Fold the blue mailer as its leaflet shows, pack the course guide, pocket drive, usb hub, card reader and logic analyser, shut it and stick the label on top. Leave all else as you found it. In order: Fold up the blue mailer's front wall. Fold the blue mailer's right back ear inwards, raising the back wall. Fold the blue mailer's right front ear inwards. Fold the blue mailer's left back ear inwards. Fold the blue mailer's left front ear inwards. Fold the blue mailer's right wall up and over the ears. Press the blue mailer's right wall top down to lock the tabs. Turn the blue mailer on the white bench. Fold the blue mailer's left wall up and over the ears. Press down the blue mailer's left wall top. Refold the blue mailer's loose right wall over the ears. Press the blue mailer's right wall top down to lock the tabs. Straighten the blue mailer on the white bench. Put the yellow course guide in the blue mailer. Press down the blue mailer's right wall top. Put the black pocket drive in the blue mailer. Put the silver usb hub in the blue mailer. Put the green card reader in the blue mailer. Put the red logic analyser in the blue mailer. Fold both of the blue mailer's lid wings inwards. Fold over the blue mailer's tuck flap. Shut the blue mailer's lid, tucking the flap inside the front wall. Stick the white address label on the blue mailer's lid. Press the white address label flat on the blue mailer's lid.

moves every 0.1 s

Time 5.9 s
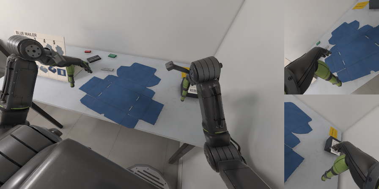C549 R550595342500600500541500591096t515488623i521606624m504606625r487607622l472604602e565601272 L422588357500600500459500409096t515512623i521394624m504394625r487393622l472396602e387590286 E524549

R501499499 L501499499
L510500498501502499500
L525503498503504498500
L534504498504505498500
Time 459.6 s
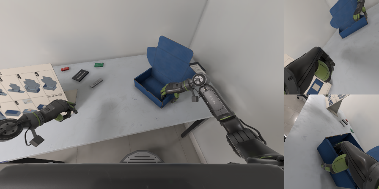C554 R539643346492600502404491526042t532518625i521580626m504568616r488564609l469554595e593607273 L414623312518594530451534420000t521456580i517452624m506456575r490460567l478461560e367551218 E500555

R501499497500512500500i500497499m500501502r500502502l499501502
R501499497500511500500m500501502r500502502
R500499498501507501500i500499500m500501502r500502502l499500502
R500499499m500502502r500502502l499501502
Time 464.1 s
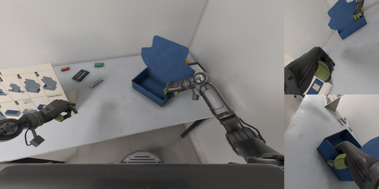C554 R541643349492600502404491525006t515539625i523564627m503555626r488555622l459567608e593607274 L414623312518594530451535420000t521456580i517452624m506456575r490460567l478461560e367551218 E500555

R504500505501493500500
R503500504500494500500
R503500504500494500500
R503500505500494500500
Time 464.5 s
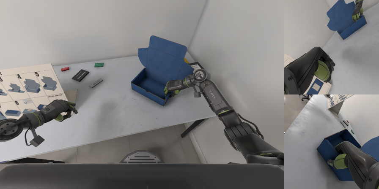C554 R542643351492600502402491516006t515539625i523564627m503556626r488555622l459567608e592605278 L414623312518594530451535420000t521456580i517452624m506456575r490460567l478461560e367551218 E500555

R503500505500494500500
R504500505500494500500
R504500504500494500500
hold
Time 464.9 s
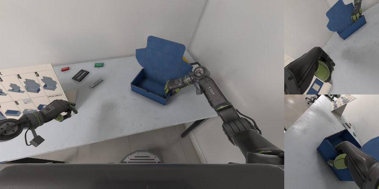C554 R543643353491600501401491508006t515539625i523564627m503556626r488555622l459567608e590603282 L414623312518594530451534420000t521456580i517452624m506456575r490460567l478461560e367551218 E500555

hold
hold
R501500499500496500500
R500500498500494500500
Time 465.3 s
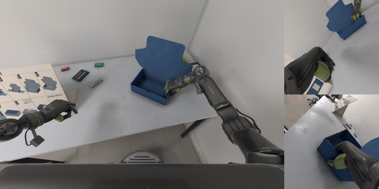C554 R543643353491600501401491506006t515539625i523564627m503555626r488555622l459567608e590602283 L414623312518594530451534420000t521456580i517452624m506456575r490460567l478461560e367551218 E500555

R499500498500493500500
R498500498500493500500
R497500498500492500500
R497500498500492500500
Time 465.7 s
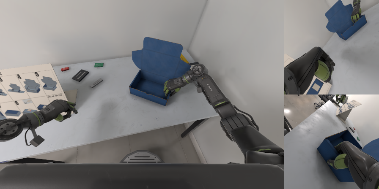C554 R542643352492600500401492494006t515539625i522564627m503555625r488555622l459567608e588601286 L414623312518594530451534420000t521456580i517452624m506456575r490460567l478461560e367551218 E500555

R497500498500493500500
R498500498500493500500
R498500498500492500500
R497500498500492500500
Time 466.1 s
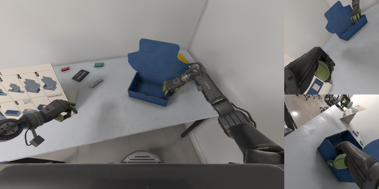C554 R541643352492600499402492484006t515539625i522564627m503555625r488555622l459567608e587600288 L414623312518594530451534420000t521456580i517452624m506456575r490460567l478461560e367551218 E500555

R496500498500493500500
R496501498500493501500
R497501498500493501500
R497500498500493500500
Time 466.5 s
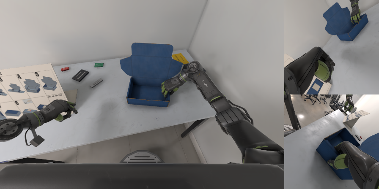C554 R539643352491600498404491474006t514539625i523563627m503556626r488555622l459567608e585599291 L414623312518594530451534420000t521456580i517452624m506456575r490460567l478461560e367551218 E500555

R496500498500493500500
R496500498500493500500
R496500499500493500500
R496500499501492500500
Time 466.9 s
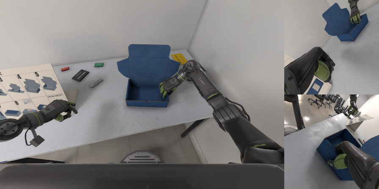C554 R537643351492600497407491464006t514539625i523563627m503555625r488555622l459567608e582597293 L414623312518594530451534420000t521456580i517452624m506456575r490460567l478461560e367551218 E500555

R495500498500492500500
R495500498500493500500
R495500499500493500500
R495500499500493500500
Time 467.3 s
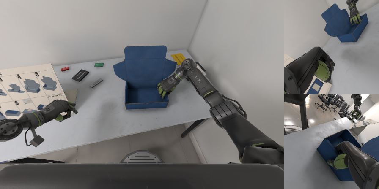C554 R535643351492600496411491455006t515539625i523563627m503555625r488555622l459567608e579596296 L414623312518594530451534420000t521456580i517452624m506456575r490460567l478461560e367551218 E500555

R495500499500493500500
R495500499500493500500
hold
hold
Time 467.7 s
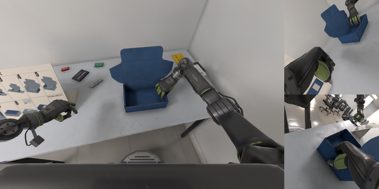C554 R533643351492600495415491448006t515539625i523563627m503555625r488555622l459567608e576594299 L414623312518594530451534420000t521456580i517452624m506456575r490460567l478461560e367551217 E500555

hold
Rt502492500i500505500m500504500r500504500l501504501
Rt506489501i500507501r501504500l502502501
Rt509486501i499508501m501505500r501504500l503502501
Rt504485501i499507500m501505500r501505500l503502501
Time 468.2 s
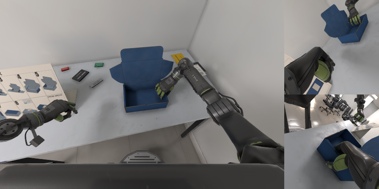C554 R533643351493600495415491448021t520529626i522570628m503559625r489559622l461569609e576594298 L414623311518594530451534420000t521456580i517452624m506456575r490460567l478461560e367551217 E500555

Rt497488500m501504499r500505500l502503501
Rt493489499i499504499m500504499r500505500l502503501
Rt494492499i499504499m500505500r500506501l502504500
Rt497496499i499504499m500506501r500506501l502504500
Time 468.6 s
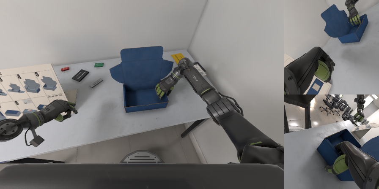C554 R533643351492600495415491448041t516514625i521575627m504565624r489565622l464574611e576594298 L414623311518594530451534420000t521456580i517452624m506456575r490460567l478461560e367551217 E500555

Ri500504499m500506501r500506500l502504500
Ri500505499m500506500r499506500l502503500
Ri500506499m500506500r499506500l503503500
Ri500506500m500506500r499507500l503503500
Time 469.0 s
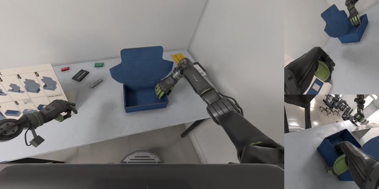C554 R533643351492600495415491448049t515513625i521582626m504573625r488573622l466578610e576594298 L414623311518594530451534420000t521456580i517452624m506456575r490460567l478461560e367551217 E500555

R501498499m500507500r500507500l503503500
R500492498501504500500m500507500r500507500l503503500
R500485497501509500500m500507500r500507500l503503500
R502482496500512500500m500506500r500506499l503504499
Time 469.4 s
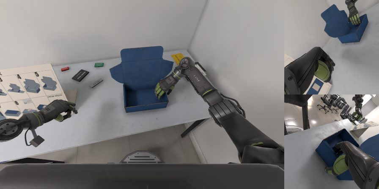C554 R533641351492600496413492452055t515513625i521585626m504581625r488581622l470582610e579595296 L414623311518594530451534420000t521456580i517452624m506456575r490460567l478461560e367551217 E500555

R503482496500512500500l502505499
R502481496500513501500
R500479497500513501500e509505490
R500477497500514500500
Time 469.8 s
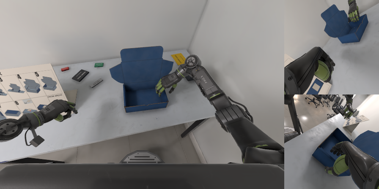C554 R533632349492600498405491471057t515513625i521585626m504585625r488586621l472588609e584597292 L414623312518594530451534420000t521456580i517452624m506456575r490460567l478461560e367551218 E500555

R500476496500514500500
R501478495500514500500
R503479495499513501500
R510481493498507506500
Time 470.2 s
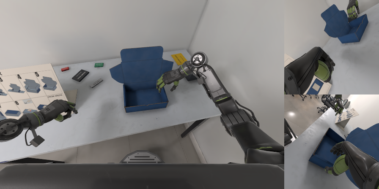C554 R533623348491600500401491491057t515513625i521585626m504585625r488586621l472588609e589598288 L414623312518594530451535420000t521456580i517452624m506456575r490460567l478461560e367551218 E500555

R517483491497500512500
R521485490497497514500
R521486490497497514500
R521485490497497515500
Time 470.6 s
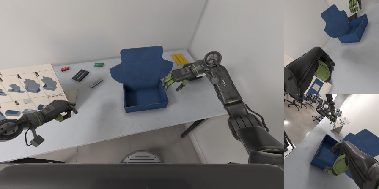C554 R540616344473596495404473491057t515513625i521585626m504585625r488586621l472588609e594598284 L414623312518594530451534420000t521456580i517452624m506456575r490460567l478461560e367551218 E500555

R521486489496497515500
R521486489496497514500
R519486490497497514500
R519487490497497514500e511496493
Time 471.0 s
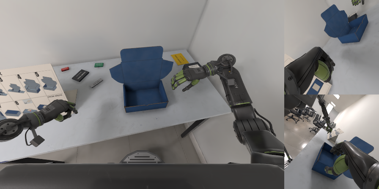C554 R548610340453588489413452489057t515513625i521585626m504585625r488586621l472588609e597599281 L414623312518594530451534420000t521456580i517452624m506456575r490460567l478461560e367551218 E500555

R520487489496497514500e515492493
R521487490496497514500e515492494
R519488491497498513500e512493495
R512492494498499508500
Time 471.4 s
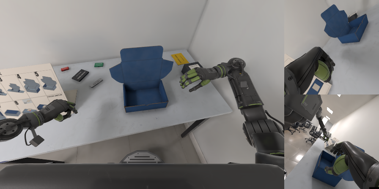C554 R555604336437576483425435489057t515513625i521585626m504585625r488586621l472588609e603595278 L414623312518594530451534420000t521456580i517452624m506456575r490460567l478461560e367551218 E500555

hold
hold
hold
hold
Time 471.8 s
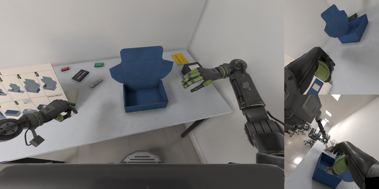C554 R556603335435574482427433489057t515513625i521585626m504585625r488586621l472588609e603595277 L414623312518594530451534420000t521456580i517452624m506456575r490460567l478461560e367551218 E500555

hold
R495500501503505504500
R489501504507511507500
R487500506508514508500
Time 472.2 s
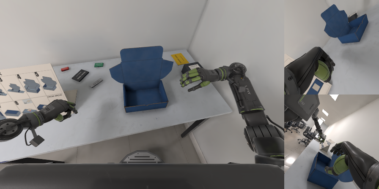C554 R553604337429571494430429492057t515513625i521585626m504585625r488586621l472588609e603598274 L414623312518594530451534420000t521456580i517452624m506456575r490460567l478461560e367551218 E500555

R488498508507514508500
R490497509507514507500
R492497510507514507500
R494496510507515507500
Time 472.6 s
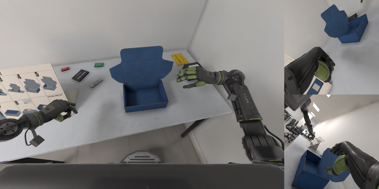C554 R548602343423562516437422499057t515513625i521585626m504585625r488586621l472588609e602603267 L414623312518594530451534420000t521456580i517452624m506456575r490460567l478461560e367551218 E500555

R496495509506515506500
R498494508506515506500
R500494508506515506500
R503494508505515506500
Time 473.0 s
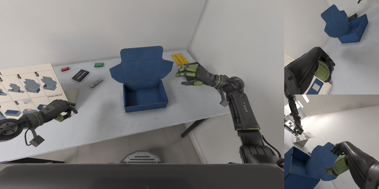C554 R548600348424553538444417505057t515513625i521585626m504585625r488586621l472588609e599609260 L414623312518594530451534420000t521456580i517452624m506456575r490460567l478461560e367551218 E500555

R504493508505516505500
R506493507505516505500
R508492507505516505500e488512484
R510492506504516504500
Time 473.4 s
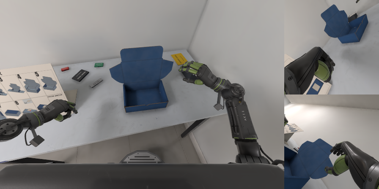C554 R551596352432545559452413512057t515513625i521585626m504585625r488586621l472588609e596613253 L414623312518594530451535420000t521456580i517452624m506456575r490460567l478461560e367551218 E500555

R512492506503516504500
R514492505503516504500
R515493505503517504500
R516493505503517504500
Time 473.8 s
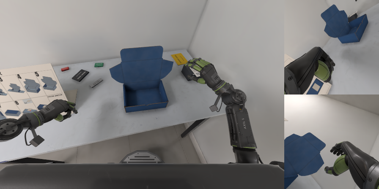C554 R557593355447539575461410519057t515513625i521585626m504585625r488586621l472588609e592617246 L414623312518594530451535420000t521456580i517452624m506456575r490460567l478461560e367551218 E500555

R518493505502517504500e488507488
R519492504502516503500
R519493503501516503500
R520493503500517503500
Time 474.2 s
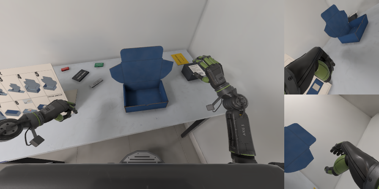C554 R566590357465535587471408526057t515513625i521585626m504585625r488586621l472588609e588619241 L414623312518594530451535420000t521456580i517452624m506456575r490460567l478461560e367551218 E500555

R521494502500517504500
R522494500500517504500
R522494500499517503500
R521494500499516503500
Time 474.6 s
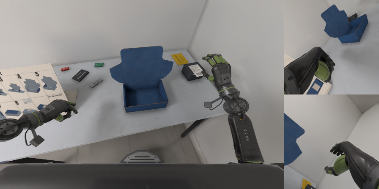C554 R576588358485535592483407533057t515513625i521585626m504585625r488586621l472588609e593616235 L414623312518594530451535420000t521456580i517452624m506456575r490460567l478461560e367551218 E500555

R520494499500515504500
R521497498499515505500e555450499
R523500498497516505500
R522502498496517505500
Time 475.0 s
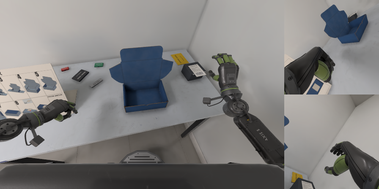C554 R585587357504537593497407537057t515513625i521585626m504585625r488586621l472588609e613599234 L414623312518594530451535420000t521456580i517452624m506456575r490460567l478461560e366551218 E500555

R519501498495517505500
R518502497494516505500
R517504497494515505500
R516506497494515506500e500500507
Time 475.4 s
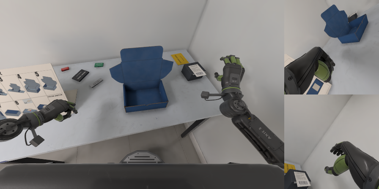C554 R594589356521546586514411544057t515513625i521585626m504585625r488586621l472588609e616596235 L414623312518594530451535420000t521456580i517452624m506456575r490460567l478461560e367551218 E500555

R515507497493514506500
R513507496492514506500
R511508495492514506500
R508510495491513507500
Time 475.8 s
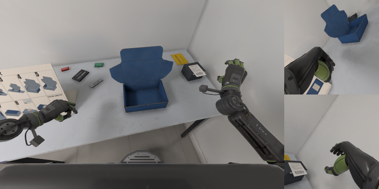C554 R599593353533558575532419549057t515513625i521585626m504585625r488586621l472588609e614598239 L414623312518594530451535420000t521456580i517452624m506456575r490460567l478461560e367551218 E500555

R507511494490512507500
R505512493489512506500
R503512493489511506500
R500513493489511506500
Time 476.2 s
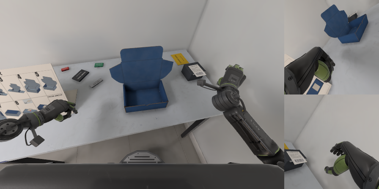C554 R601599350538572558548431554057t515513625i521585626m504585625r488586621l472588609e610602244 L414623312518594530451535420000t521456580i517452624m506456575r490460567l478461560e367551218 E500555

R498513491488510506500e490508517
R495513489487510506500
R494511489487509505500
R496507492490506503500
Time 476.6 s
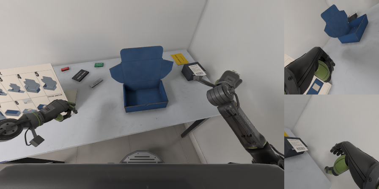C554 R599605345539584539560445558057t515513625i521585626m504585625r488586621l472588609e606606251 L414623312518594530451535420000t521456580i517452624m506456575r490460567l478461560e367551218 E500555

R499503496
hold
hold
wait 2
Rt500499500i500502499
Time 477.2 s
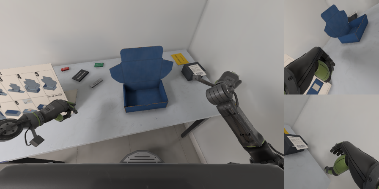C554 R599606344539585537561447558057t515513625i521585626m504585625r488586621l472588609e605607252 L414623312518594530451535420000t521456580i517452624m506456575r490460567l478461560e367551218 E500555

Rt500490501i500511498m500506500r500502500
Rt499474498i500527493m500518497r500512499l500506498
Rt499464491i500536486m500530492r500528493l498519491
Rt503463483i500531484m500535485r500532489l498528483
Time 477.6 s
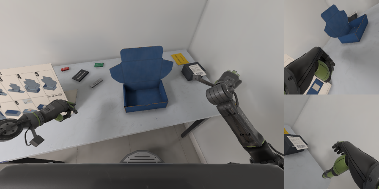C554 R599605344539584537561447558096t514488623i521612619m504604622r488600620l472596606e605607252 L414623312518594530451535420000t521456580i517452624m506456575r490460567l478461560e367551218 E500555

Rt502476484m500524488r500529487l499526481
Rt499489490r500516491l499518483
Rt499496496i500502498m500506496r500509494l499509490
Rt499499498
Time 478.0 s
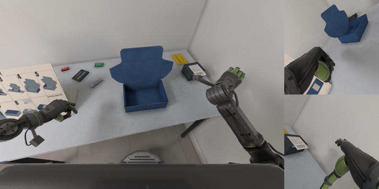C554 R599605344539584537561446558096t515464607i521630607m504628610r488629606l470624585e605607252 L414623312518594530451535420000t521456580i517452624m506456575r490460567l478461560e367551218 E500555

Rr500502498 B501498503
B507490514
R501500500500500501500 B516478532
B524467549
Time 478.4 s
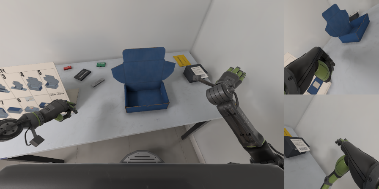C554 R600604344539584537561446558096t515464606i521630607m504631608r488631604l469625584e607607254 L415623312518594530452535420000t521456580i517452624m506456575r490460567l478461560e369551220 E500555

B528461559
B530460560
B527464555
B520472542
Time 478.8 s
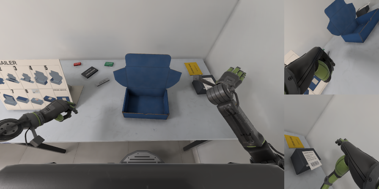C554 R598606344538585537562447558096t515464606i521630607m504631608r488631604l469625584e603606252 L413623311517594529451534420000t521456580i517452624m506456575r490460567l478461560e365551217 E500555

B511484524
hold
hold
hold
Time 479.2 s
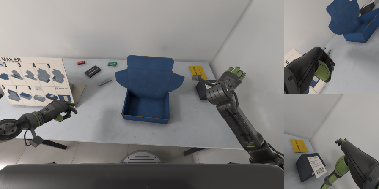C554 R598605343538585537562447558096t515464606i521630607m504631608r488631604l469625584e604607252 L413623311518594530451535420000t521456580i517452624m506456575r490460567l478461560e366551217 E500555

hold
hold
R503501502
hold
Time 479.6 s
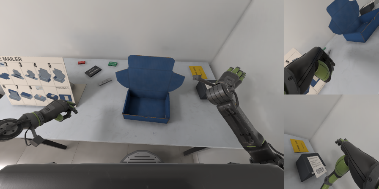C554 R599606344538585537562447558096t515464606i521630607m504631608r488631604l469625584e604607252 L414623312518594530451534420000t521456580i517452624m506456575r490460567l478461560e366551218 E500555

hold
hold
B502497505
B509488518
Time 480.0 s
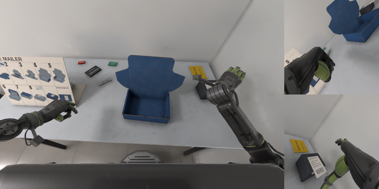C554 R599605344538585537561447558096t515464606i521630607m504631608r488631604l469625584e605607253 L414623312518594530451535420000t521456580i517452624m506456575r490460567l478461560e367551218 E500555

B518475536
B526465552
B530460560
B530460559
